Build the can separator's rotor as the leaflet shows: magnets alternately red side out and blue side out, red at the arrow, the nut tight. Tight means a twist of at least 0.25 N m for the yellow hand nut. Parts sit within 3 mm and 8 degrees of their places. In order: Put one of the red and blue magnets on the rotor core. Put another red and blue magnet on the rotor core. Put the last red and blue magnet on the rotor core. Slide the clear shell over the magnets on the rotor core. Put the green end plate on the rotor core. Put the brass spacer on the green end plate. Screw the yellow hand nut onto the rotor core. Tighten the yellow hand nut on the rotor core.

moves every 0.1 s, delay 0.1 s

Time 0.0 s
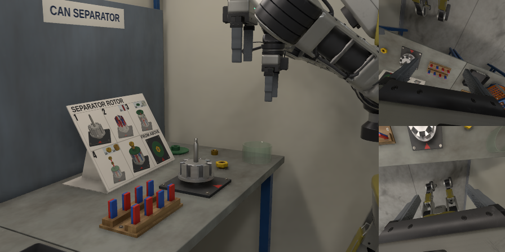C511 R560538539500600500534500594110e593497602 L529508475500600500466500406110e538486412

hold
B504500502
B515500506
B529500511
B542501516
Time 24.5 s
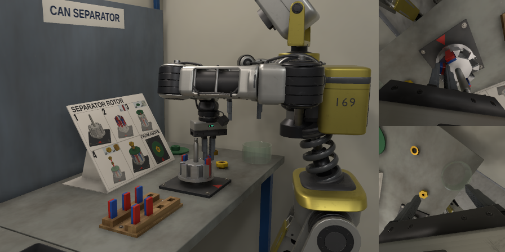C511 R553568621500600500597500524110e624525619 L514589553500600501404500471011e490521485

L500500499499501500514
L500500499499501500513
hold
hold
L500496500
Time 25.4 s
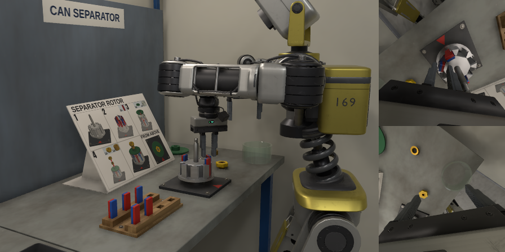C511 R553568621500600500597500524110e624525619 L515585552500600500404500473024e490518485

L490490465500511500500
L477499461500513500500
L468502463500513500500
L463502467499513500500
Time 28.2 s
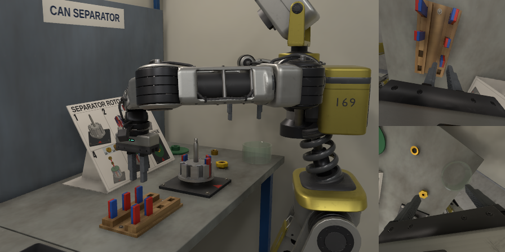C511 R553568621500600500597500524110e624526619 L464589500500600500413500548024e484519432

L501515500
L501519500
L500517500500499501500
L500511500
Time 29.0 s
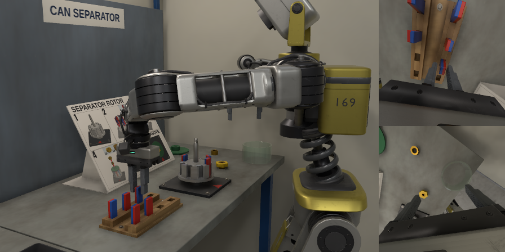C511 R553568621500600500597500524110e624526619 L464597500500600500412500548024e484523433

hold
L500500500
hold
L500499500
L500493500
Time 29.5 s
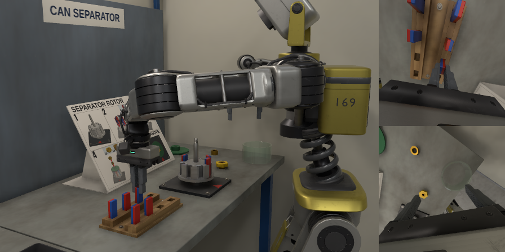C511 R553568621500600500597500524110e624526619 L464597500500600500412500548011e484523433

L501484500
L503472502500502500500e499484498
L507466505500504500500e500481500
L517470516500509500500e498483510
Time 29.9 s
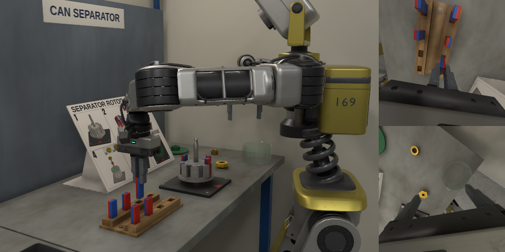C511 R553568621500600500597500524110e624525619 L465588501500600500413500550011e484520432

L528479526499515500500
L533485530499517500500
L533488530500517499500
L532488530501517499500
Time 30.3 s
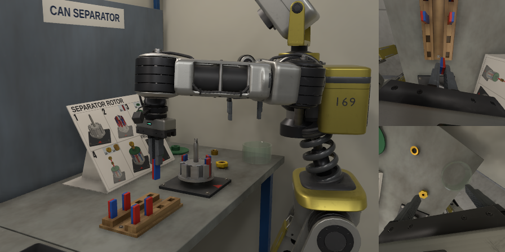C511 R553568621500600500597500524110e624525619 L477579511500600499426500567011e483514439

L532487532500518500500
L533487533500518500500
L534488532500517500500e502491534
L533489531501517500500
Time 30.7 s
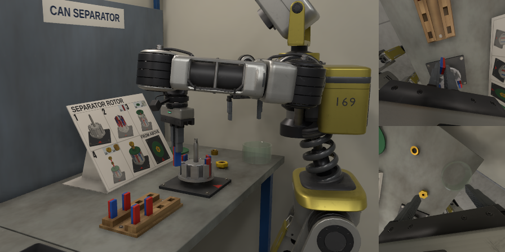C511 R553568621500600500597500524110e624525619 L492574525500600499446501584011e482512453

L531492530500517499500
L528501526500515499500
L523509522500512500500
L513514513
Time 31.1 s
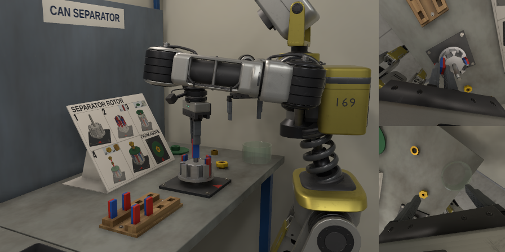C511 R553568621500600500597500524110e624526619 L505572537500600499468501595011e484511467

L505515505501502500500
L501511500
hold
L500501500
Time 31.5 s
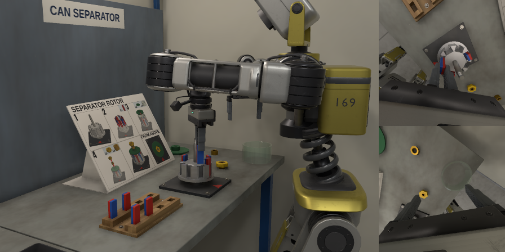C511 R553568621500600500597500525110e624526619 L507578540500600500472500596011e485514472

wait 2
L500499500
L500500500
L500504500
L500510500
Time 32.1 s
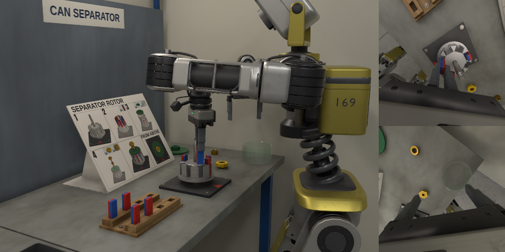C511 R553568621500600500597500524110e624526619 L507578540500600500472500596011e485514472

L500518500
L500524499e500510502
L500522499e501509504
L501516500e501506502
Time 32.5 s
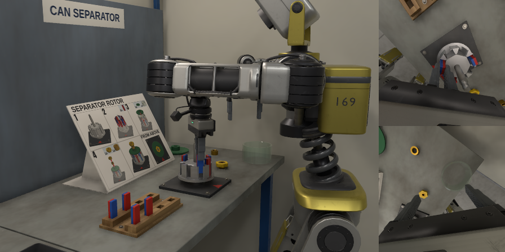C511 R553567621500600500597500524110e624525619 L507586540500600500472500596011e485518472

L501508500
hold
hold
L500500500499500500515
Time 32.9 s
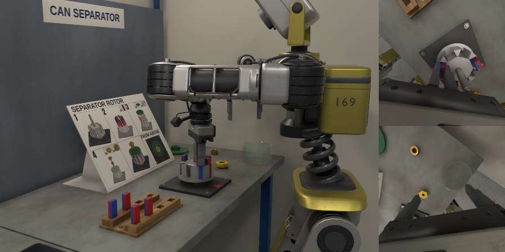C511 R553568621500600500597500524110e624525619 L507589540500600500472500596011e485519473

L500500500499500500513
L500500500500500500500
hold
L500499500
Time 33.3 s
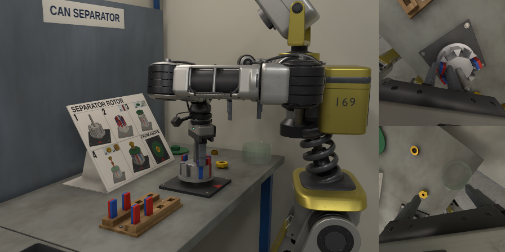C511 R553568621500600500597500524110e624525619 L507589540500600499472501596024e485519473

L500492500
L499485499500499500500
L495479491500497500500
L489477480500494500500
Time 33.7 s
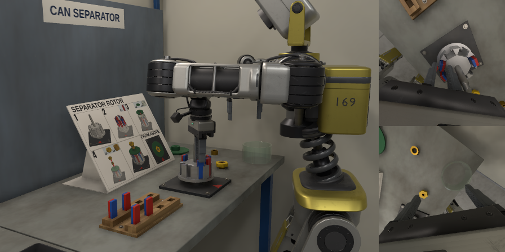C511 R553568621500600500597500524110e624525619 L507585539500600499471500596024e485518472

L482485468500489500500
L477495459500486500500
L474501454500485500500
L473502454500485500500e500497450
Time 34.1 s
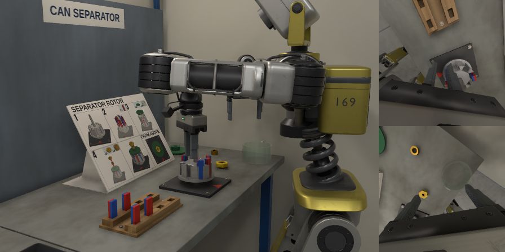C511 R553568621500600500597500525110e624525619 L498580524500600500455500589024e482514458

L474502454499485500500e504495452
L474501454499486500500
L474500454500485499500
L473500454500485500500
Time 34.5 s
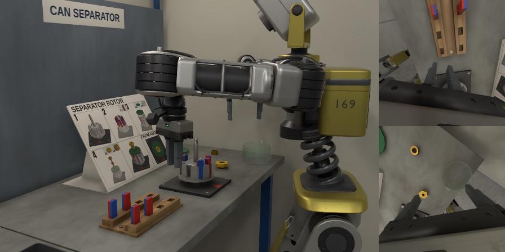C511 R553568621500600500597500524110e624527619 L487580504500600500436500577024e484513435

L474501454499485500500
L475502456499485500500e516500463
L478508463500485500500e514501472
L483516473500486500500
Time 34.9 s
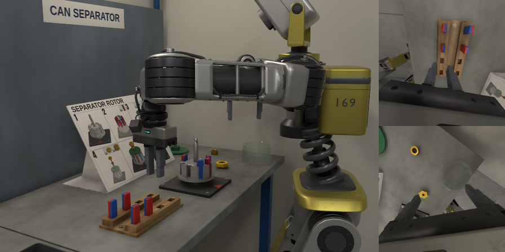C511 R553567621500600500597500524110e624526619 L475581484500600500420500560024e490514416

L492520486499490500500
L497517496499494501500
L500510500
L501503501500499500500
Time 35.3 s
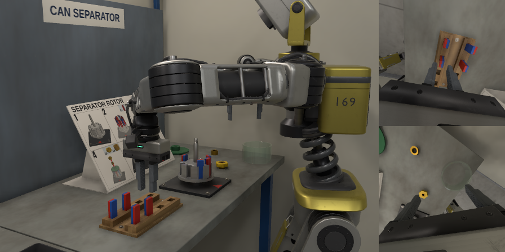C511 R553568621500600500597500524110e624525619 L472589479500600499412500548024e493517412

hold
hold
hold
L501507501
L501514502500499500500
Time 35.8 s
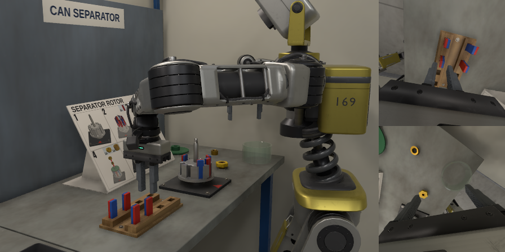C511 R553568621500600500597500524110e624525619 L472589479500600499412500548024e493518412

L500517501
L499515500
L500510500
L500505499
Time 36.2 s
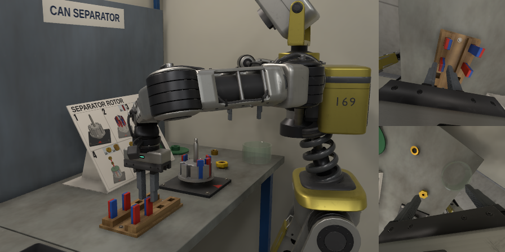C511 R553568621500600500597500524110e624525619 L472595480500600499412501547024e492521413

hold
hold
L500500500500500500476
hold
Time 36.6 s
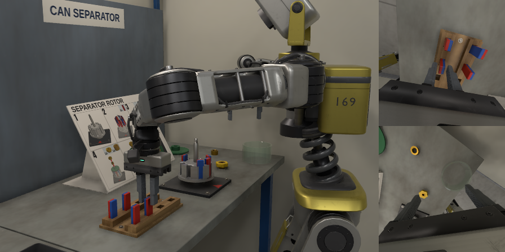C511 R553568621500600500597500524110e624525619 L472596479500600499412500547024e492521413

hold
hold
L500498500
L500491500
L501482501
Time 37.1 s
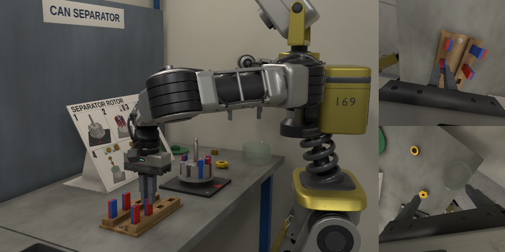C511 R553568621500600500597500524110e624525619 L473596479500600499412501547011e492521413

L502472506500498500500
L504466515500495500500e496483507
L509473531500490500500e488485524
L514483545500485500500e483490537
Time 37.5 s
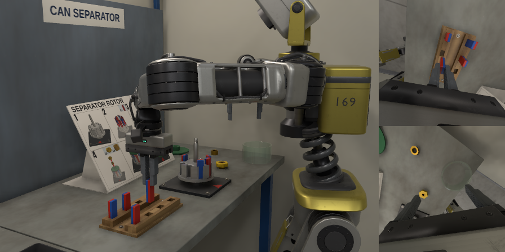C511 R553568621500600500597500524110e624525619 L474584484500600500409500542011e491516414

L516488550500483500500
L516489550500483500500
L516488551501483500500
L517487551501483500500
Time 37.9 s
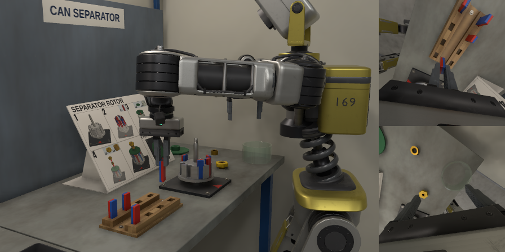C511 R553568621500600500597500524110e624525619 L481578506500600499402500518011e484513432

L516487551500483500500e496492549
L515488551500483500500e500491550
L515489551501483500500e504492551
L515492549501483500500
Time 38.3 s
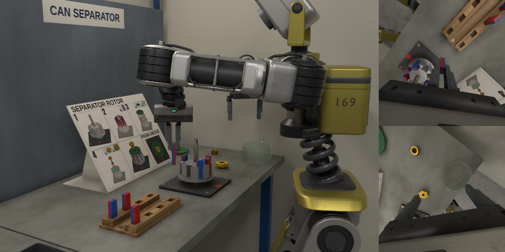C511 R553568621500600500597500524110e624525619 L488573528500600499400500492011e482510454

L514498545501485500500
L513506538500488501500
L508513523500493501500
L503517507
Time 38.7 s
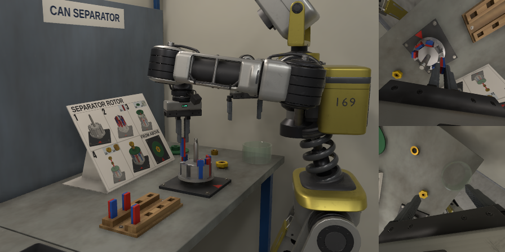C511 R553568621500600500597500524110e624525619 L494573547500600499404500472011e486510474

L499512499
hold
hold
L500500500
hold
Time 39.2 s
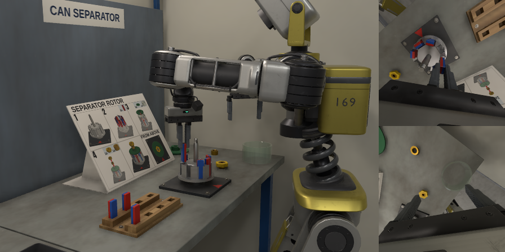C511 R553568621500600500597500524110e624525619 L494577547500600499404500471011e487513476

hold
L500503499
L499507499
L499512499
L499515500
L499519500
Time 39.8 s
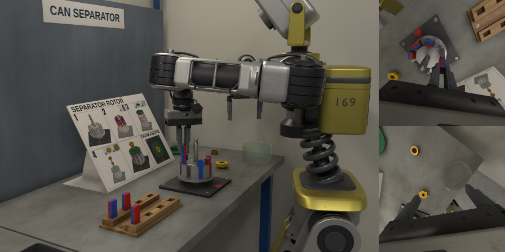C511 R553568621500600500597500524110e624525619 L494580547500600499404500471011e486515476

L499520500
L499516500e500506500
L499511500e500503501
L499505500e500501501
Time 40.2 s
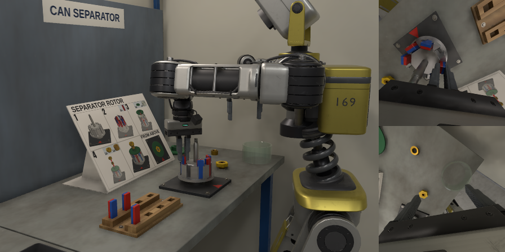C511 R553568621500600500597500524110e624525619 L494588547500600500404500471011e487519477

hold
hold
L500500500500500500500
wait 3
L499500500500500500515
L499500500500500500513
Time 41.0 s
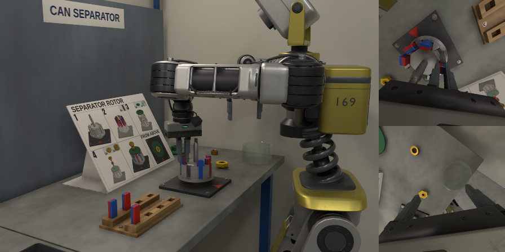C511 R553568621500600500597500524110e624525619 L494589547500600500404500471011e487519477

hold
hold
L501498500
L501491500
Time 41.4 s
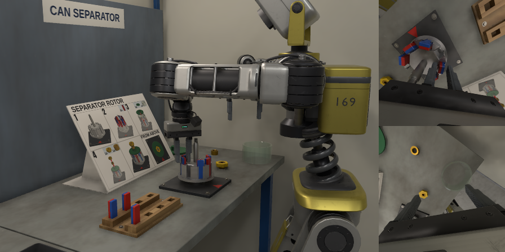C511 R553568621500600500597500524110e624525619 L493589547500600500404500471024e487519477

L498484496500502500500
L493478487500504500500
L486479476500508500500
L479488465500512500500
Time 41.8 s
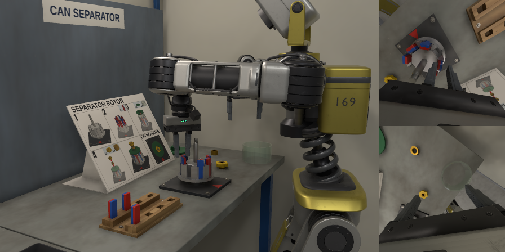C511 R553568621500600500597500524110e624525619 L492583544500600500403500474024e486516474

L474498457500514500500e492495457
L473501455500515500500
L473500457500515500500
L473500457499515500500
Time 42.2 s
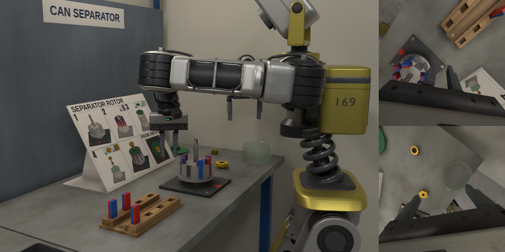C511 R553568621500600500597500525110e624525619 L482580527500600500400500494024e482513456

L474500456499515500500
L474501455500515500500e505499460
L473502455500515500500e507499462
L473501456500516500500e508502466
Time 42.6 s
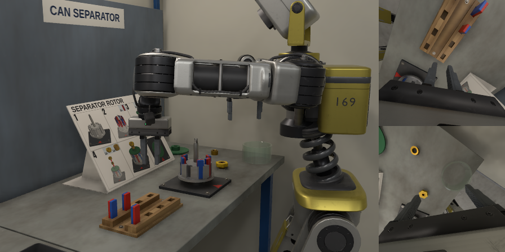C511 R553568621500600500597500524110e624525619 L470580508500600500401500517024e483514437

L475504459499515500500e508503472
L479511466499515500500e507504479
L484517477500513500500
L492518489500509500500
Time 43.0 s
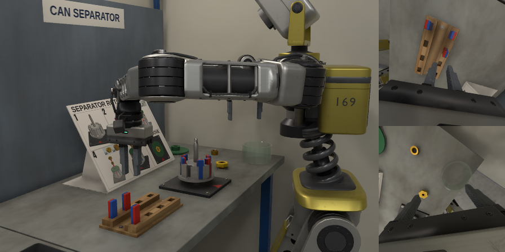C511 R553568621500600500597500524110e624525619 L459582490500600500408500539024e487515425

L498516498500506500500
L500509501
hold
hold
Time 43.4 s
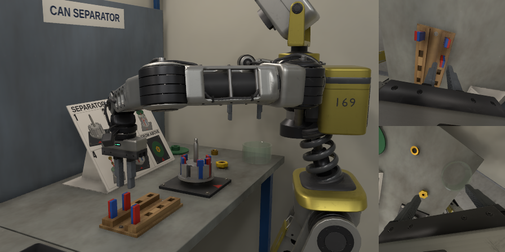C511 R553568621500600500597500524110e624526619 L457589488501600500412501548024e487518424

L500508501500499501500
L500515502
L500518501
L500516500
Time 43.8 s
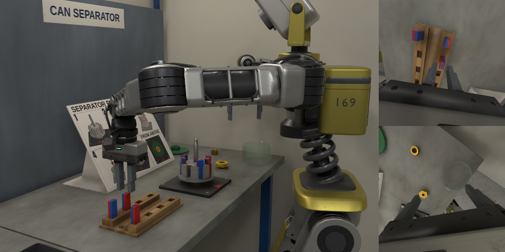C511 R553568621500600500597500524110e624526619 L457592488500600500412500547024e487520424

L500511500
L500505500
hold
hold
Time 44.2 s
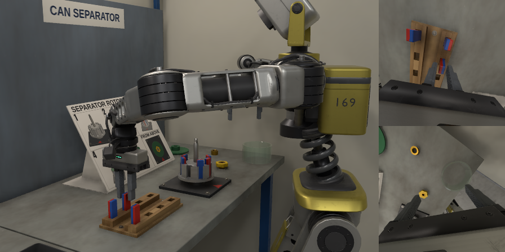C511 R553568621500600500597500524110e624526619 L457597488500600500412500547024e486522425

L500500500500500500476
hold
hold
hold
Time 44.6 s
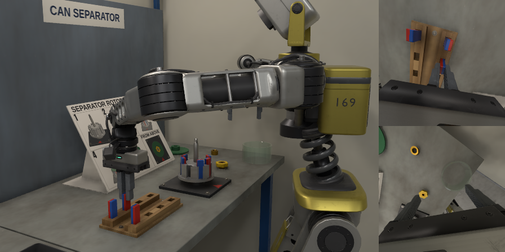C511 R553568621500600500597500524110e624526619 L457597488500600500412500547011e486522425

L500499500
L500493500
L500484501
L502473504500501500500
L506466511500503500500e498481506
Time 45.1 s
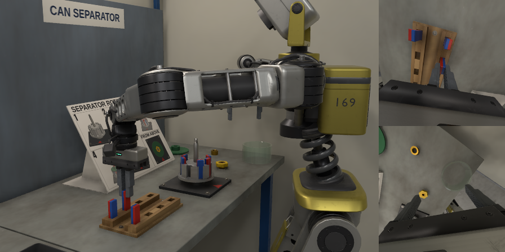C511 R553568621500600500597500524110e624526619 L457594488500600500412500547011e487521424

L513472525499507500500
L519483537499511500500
L522488543500513499500
L522488544501513499500
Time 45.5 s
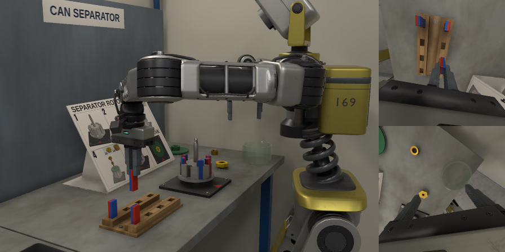C511 R553568621500600500597500524110e624525619 L462582498499600499417500556011e485515431

L522489544501513500500
L523489544500513500500e496494540
L523489543500512500500e499491539
L523488542501512500500
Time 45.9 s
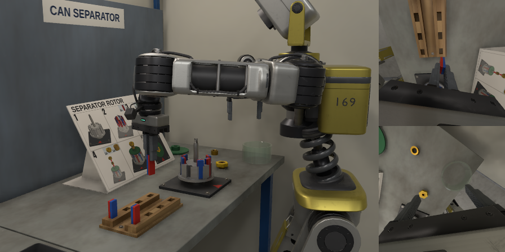C511 R553568621500600500597500524110e624525619 L472577517500600499430501571011e482514447

L524489543500513500500
L524489544500513500500
L524492544500513500500
L524495544501513500500e512497544
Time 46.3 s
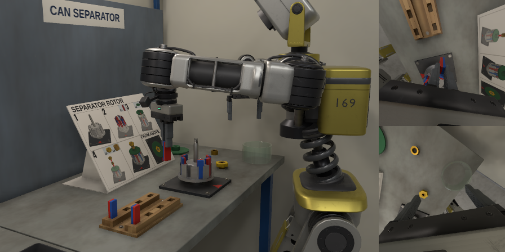C511 R553568621500600500597500524110e624526619 L483573536500600499445501583011e484512465

L524497544501513500500
L524499542501513501500
L526505531500511501500
L526510518500508500500
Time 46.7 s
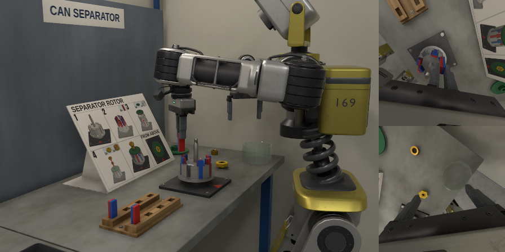C511 R553568621500600500597500524110e624526619 L494571556500600500463500593011e490512484

L516514507501505500500
L506515501
L500510499
hold
